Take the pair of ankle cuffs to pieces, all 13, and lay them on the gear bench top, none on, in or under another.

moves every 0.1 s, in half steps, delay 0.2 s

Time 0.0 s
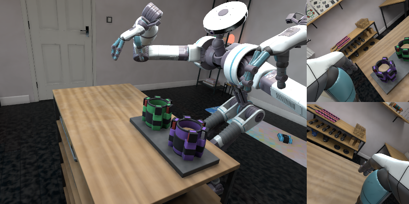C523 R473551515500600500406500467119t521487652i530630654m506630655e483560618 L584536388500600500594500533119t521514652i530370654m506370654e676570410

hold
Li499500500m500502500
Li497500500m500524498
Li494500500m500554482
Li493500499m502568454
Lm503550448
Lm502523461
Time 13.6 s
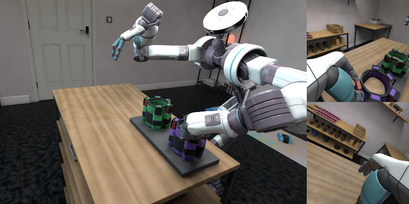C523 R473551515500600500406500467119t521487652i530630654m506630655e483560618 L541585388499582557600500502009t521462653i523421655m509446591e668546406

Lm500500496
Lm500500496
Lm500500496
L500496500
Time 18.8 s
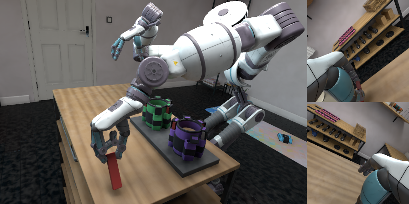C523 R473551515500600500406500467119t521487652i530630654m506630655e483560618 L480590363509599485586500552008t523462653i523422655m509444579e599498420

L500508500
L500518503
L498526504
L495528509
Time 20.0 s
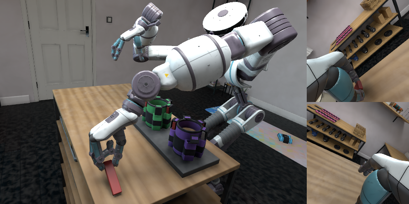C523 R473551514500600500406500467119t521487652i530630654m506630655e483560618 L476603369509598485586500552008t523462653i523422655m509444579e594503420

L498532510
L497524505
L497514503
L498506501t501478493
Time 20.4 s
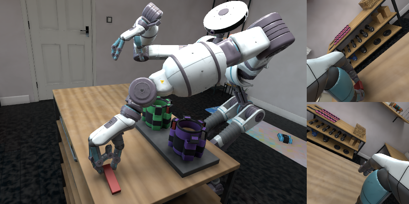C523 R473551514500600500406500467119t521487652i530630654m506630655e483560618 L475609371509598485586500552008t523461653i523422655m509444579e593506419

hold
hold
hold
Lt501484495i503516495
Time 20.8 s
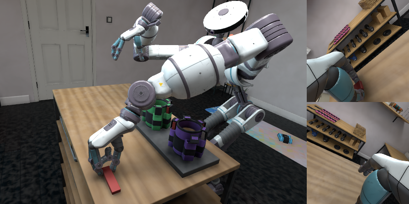C523 R473551515500600500406500467119t521487652i530630654m506630655e483560618 L475610372508598485586501552007t523461653i523422655m509444579e593507419

Lt500494499i501506499
Lt500501500i500499500
hold
Li500499500
Lt500500499i500499500
Lt500502500i499496500
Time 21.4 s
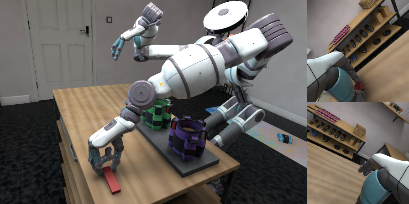C523 R473551515500600500406500467119t521487652i530630654m506630655e483560618 L475610372508599485586501552010t523463653i523421655m509444579e593507419

Lt500507500i499492500m500501503
Lt499510500i498488500m500500505
Lt499511500i498488500m500499508
Lt499509500i499490500m500500507
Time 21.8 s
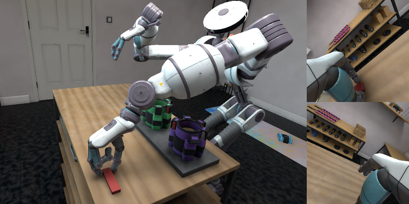C523 R473551515500600500406500467119t521487652i530630654m506630655e483560618 L475611372508599485586500552018t522469653i523415654m509445581e593507419

Lm500500507
Lt500498500m500501507
Lt501490499i501506499m500501503
Lt501482498i502515498m500501498
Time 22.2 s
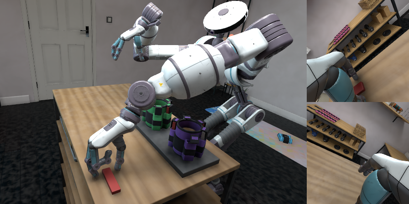C523 R473551515500600500406500467119t521487652i530630654m506630655e483560618 L475611372508599485586500552031t521477653i522406654m509445590e593507419

Lt502476495i503523496
Lt502481495i503519496m500500496
Lt501490498i501509499m500500496
L500498500t500498500i500502500m500500496
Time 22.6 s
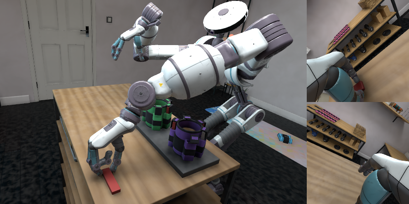C523 R473551515500600500406500467119t521487652i530630654m506630655e483560618 L475611372509599485586500552008t522461651i523420653m509446588e593507419

L500492500t499505502i499494502m500500496
L500482500t499507501i499493501m500500497
L501466502501498502500m500500501
L505452503503498503500t500505501i500499501m500500508
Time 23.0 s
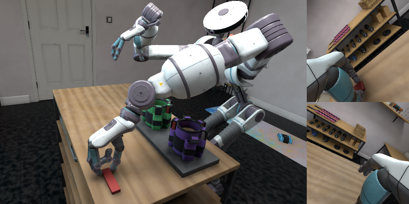C523 R472551515500600500406500467119t521487652i530630654m506630655e483560618 L475609372509599485586500552014t521464653i523416654m509446583e593506419

L514436504507496505500t500506500i499498500
L522426505509492508500m499500507
L535422505512488511500t500503500i500498500
L548426508514488514500i500499500
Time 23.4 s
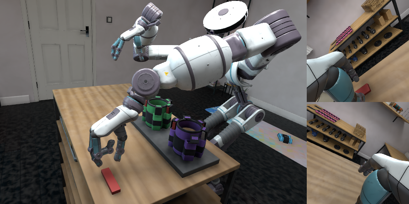C523 R472551515500600500406500467119t521487652i530630654m506630655e483560618 L477597373505599489584502555022t521471653i522412655m509446591e601502418

L557428510516486516500
L561432512516486516500
L564436515516486516500
L568442517518486516500
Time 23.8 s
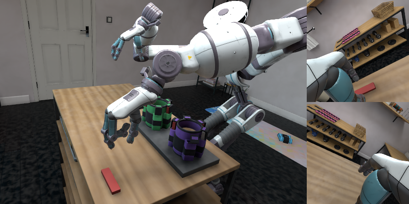C523 R473551515500600500406500467119t521487652i530630654m506630655e483560618 L488582375494600499578505563024t521473653i522411655m508446593e620498415

L575450516518486516500
L581460516517486514500
L579474518516488513500
L578484519515488511500e603564490
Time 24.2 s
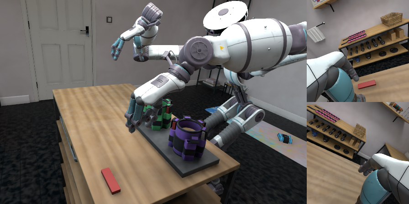C523 R473551515500600500406500467119t521487652i530630654m506630655e483560618 L502571379482598509570507571024t521472653i522411655m508446593e644503411

L566494518513490510500
L550498513511492507500
L537500511507494505500
L534500511507496505500e541586490
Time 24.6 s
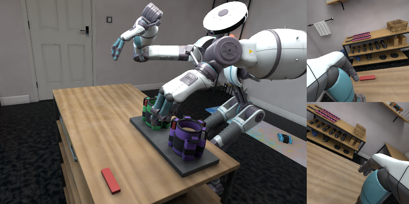C523 R473551515500600500406500467119t521487652i530630654m506630655e483560618 L516568383472595516564506577024t521472653i522411655m508446593e663517409

L536500509507496505500e534628485
L536502509507496505500
L533502509505496503500e499668493
L530504511505496503500
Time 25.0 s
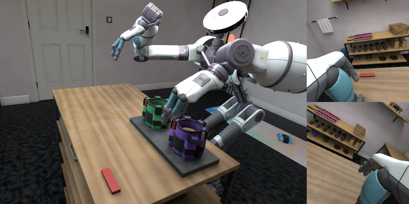C523 R473551515500600500406500467119t521487652i530630654m506630655e483559619 L523567385467593519561506579024t521472653i522411655m508446593e670544406

L532504507505496503500e496602508
L532500507505496503500
L535500508504496502500e510548512
L544502510507494505500
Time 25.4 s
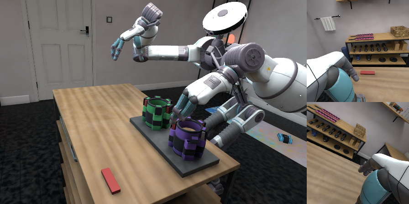C523 R472551515500600500406500467119t521487652i530630654m506630655e483560618 L529568387463590522559505581024t521472653i522411655m508446593e669570408

L565508516509492508500e517604533
L582516521513490510500
L587516524513490510500
L580520522509492508500
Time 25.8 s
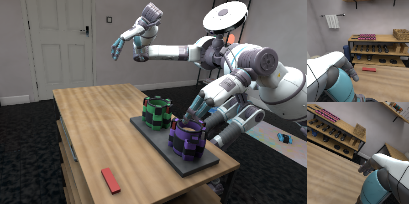C523 R472551515500600500406500467119t521487652i530630654m506630655e483560618 L539568390458587524555504584024t521472653i522411655m508446593e671583412

L568526519507494505500
L548530515507496502500
L527534511506498501500
L511536507503498500500
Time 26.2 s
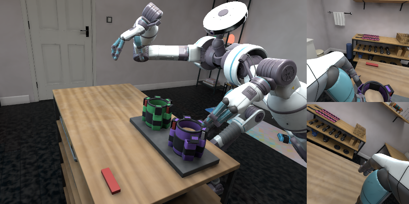C523 R473551515500600500406500467119t521487652i530630654m506630655e483560618 L554572394450583526549502587024t521472653i522411655m508446593e675606423

L501534504
L497528503
L496522501
L497516500
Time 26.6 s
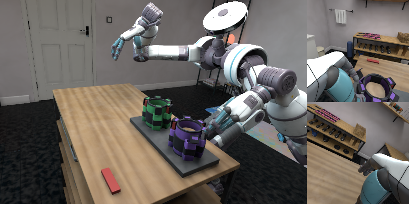C523 R473551515500600500406500467119t521487652i530630654m506630655e483560618 L556580395449582527548500588024t521472653i522411655m508446593e678614429

hold
hold
hold
Lt500497500i500503500
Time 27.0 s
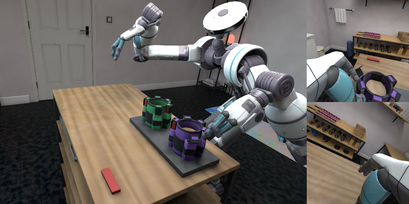C523 R473551515500600500406500467119t521487652i530630654m506630655e483560618 L556582395450582527548500588024t521472653i522411655m508446593e678615430

Lt500495500i500505500
hold
Lt500496500i500505500
Lt500496500i500505500
Li501505500
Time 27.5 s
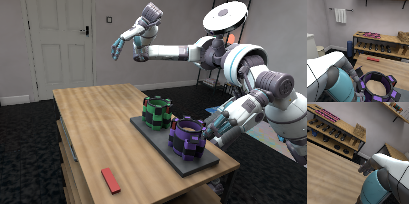C523 R473551515500600500406500467119t521487652i530630654m506630655e483560618 L556582395450582527548500588017t521468653i523415655m508446593e678615430

Lt500496500i500500499
Lt500496500i500499500
Lt500496500
Lt500499500i500503500
Lt501496499i501507499m500500498
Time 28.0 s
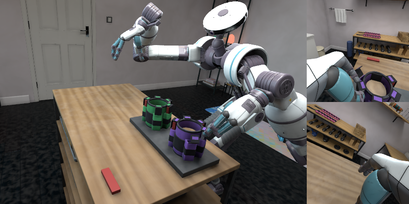C523 R473551515500600500406500467119t521487652i530630654m506630655e483560618 L556582395450582527548500588012t521463653i523416655m508446593e678615430

Lt501493498i501510498m501501496
Lt501492498
Lt500491498i501510498m500500496
Lm500500496
Lt501491498m500500496
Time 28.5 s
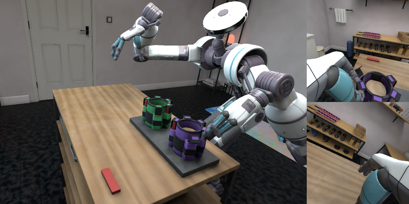C523 R473551515500600500406500467119t521487652i530630654m506630655e483560618 L556582395450582527548500588009t521463653i523419655m509447589e678615430

Lm500500496
L502500499
L505500496m500500496
L509502492
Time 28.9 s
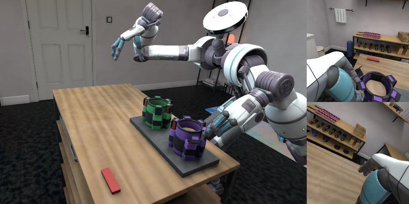C523 R473551515500600500406500467119t521487652i530630654m506630655e483560618 L556582395450582527548500588009t521463653i523419655m509446584e678615430

L514502491m500499497
L515504490
L515508490
L516512492m500499498
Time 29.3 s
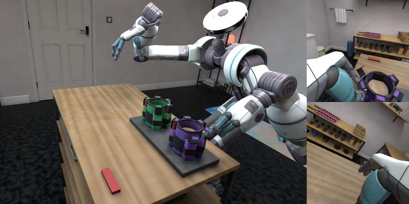C523 R473551515500600500406500467119t521487652i530630654m506630655e483560618 L558582394450582527548500588010t522463653i523420655m509446580e679616431

L516516492
L512516493
L509516495
L506516495
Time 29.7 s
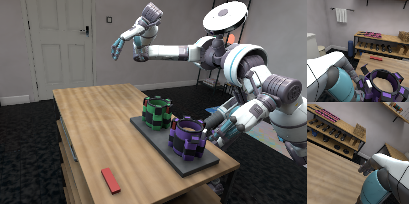C523 R473551515500600500406500467119t521487652i530630654m506630655e483560618 L562585392449582527548500588010t522463653i523420655m509445578e680619434

L503514497
L502510499
hold
hold
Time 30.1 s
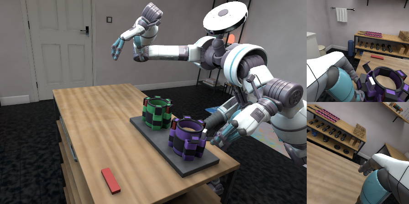C523 R473551515500600500406500467119t521487652i530630654m506630655e483560618 L563587391449582527548500588011t522463653i523420655m509445578e681621436

hold
Lt500495499i500504499
Lt500499500i500501500
Lt500501500i500499500
hold
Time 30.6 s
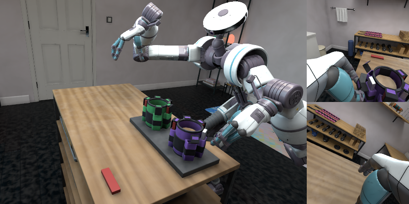C523 R473551515500600500406500467119t521487652i530630654m506630655e483560618 L563588391449582527548500588011t521464654i523420655m509445578e681621436

Lt500501500i500499500
Li500499500
Lt500504500i499495500
Lt501508499i499493499m500501506
Li499495500m500500507
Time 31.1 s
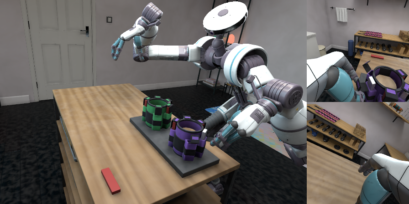C523 R473551515500600500406500467119t521487652i530630654m506630655e483560618 L562588391450582527548500588015t521466654i523417655m509445578e681621436

Lt500504500m500499509
Lm500500508
Lm500500503
Lt500499500m500500503
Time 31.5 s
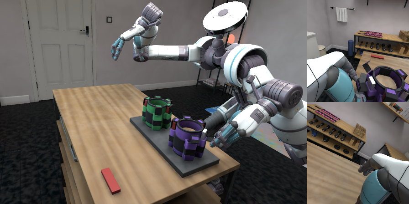C523 R473551515500600500406500467119t521487652i530630654m506630655e483560618 L562588391450582527548500588024t521473653i522412655m509445588e681621436

Lm500500503
L497498503
L491498505
L485496507
L482496510
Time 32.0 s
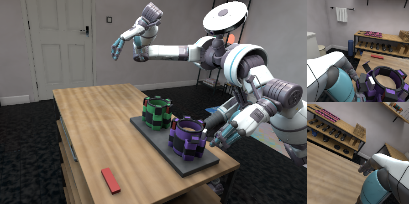C523 R473551515500600500406500467119t521487652i530630654m506630655e483560618 L562587392450582527548500588023t521472653i522412655m509445592e681620435

L479494512
L476494512
L478494511
L479494509
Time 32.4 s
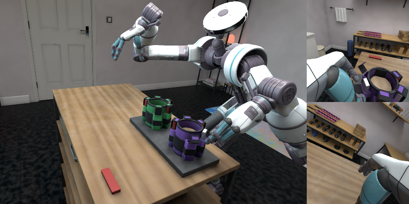C523 R473551515500600500406500467119t521487652i530630654m506630655e483560618 L557586394450582527548500588023t521472653i522412655m509445592e679619433

L485496507
hold
Lm499500501
L498502501m499500502
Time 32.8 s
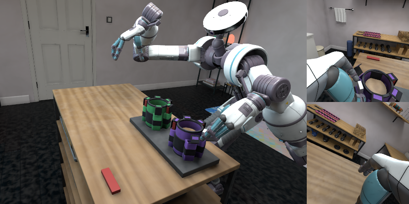C523 R473551515500600500406500467119t521487652i530630654m506630655e483560618 L555585395450582527548500588023t521472653i522412655m509445592e678617431

hold
L497502503t500497500i501505500m500500501
L495504504t500495500i501507500
L494504505t500495500i501507500
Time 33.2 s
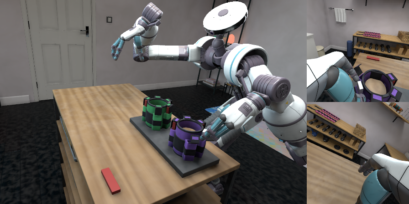C523 R473551515500600500406500467119t521487652i530630654m506630655e483560618 L555585396450582527548500588023t521472653i522412655m508446592e678617431

Lt500495500i501507500
Lt500496500i501506500
Lt500496500i501506500
Lt499500500i500502500
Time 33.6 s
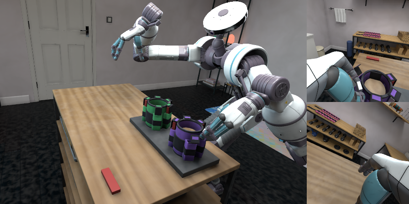C523 R473551515500600500406500467119t521487652i530630654m506630655e483560618 L554585396450582527548501588012t522466653i524421655m508445592e678617431

Lt500492498i501510497m500500499
Lt501484495i502518494m500500496
Lt502477493i504524491
Lm500500496
L500504503t502477493i504524491m500500496
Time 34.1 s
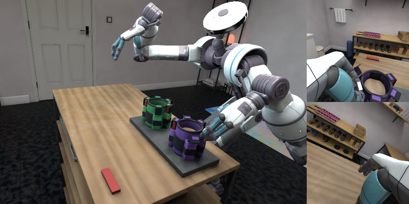C523 R473551515500600500406500467119t521487652i530630654m506630655e483560618 L554585396450582527548501588010t521464653i524424655m508445590e678617431

Lm500500496
L500502503m500500496
L498496501
L498488501m500500496
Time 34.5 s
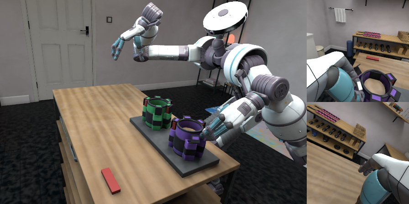C523 R473551515500600500406500467119t521487652i530630654m506630655e483560618 L554585396449582527548500588009t522464653i524424655m508445585e678617431

L500474503
L501458502m500500496
L500442500
L497434500
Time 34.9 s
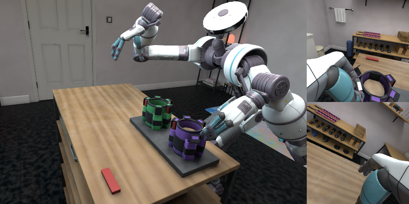C523 R473551514500600500406500467119t521487652i530630654m506630655e483560618 L554583396450582527548500588009t521464653i524424655m509445581e677615430

L498430501
L500432500500502500500
L499432498
L489438493497504497500
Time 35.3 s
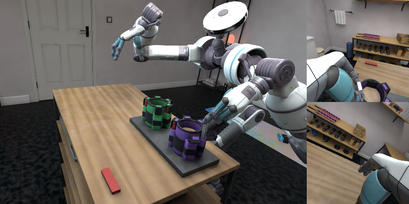C523 R473551515500600500406500467119t521487652i530630654m506630655e483560618 L554568397450582527548500588009t520464653i524424655m509445579e674604421

L474452488494506492500
L458468483487510487500t504477493m500499500
L443484477483516483500
L433492475479518481500
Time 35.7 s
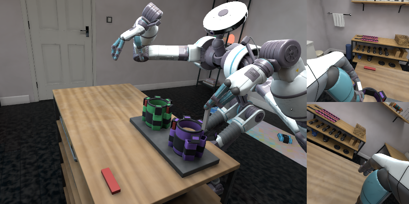C523 R473551515500600500406500467119t521487652i530630654m506630655e483560618 L551558395453584527551501586009t520464653i524424655m509445579e672593416

L427498472478518479500
L429500473478518479500
L436498472479516481500
L441498476480516482500
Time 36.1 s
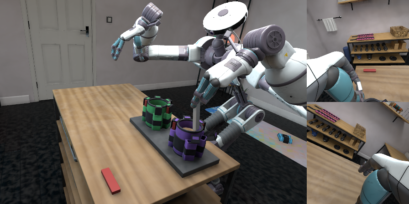C523 R473551514500600500406500467119t521487652i530630654m506630655e483560618 L537556389471594519563504578010t521464653i524424655m509444579e671557407

L437500477480518482500e458342506
L430504477480518482500
L428518479482516484500
L434532476483514486500e425426507
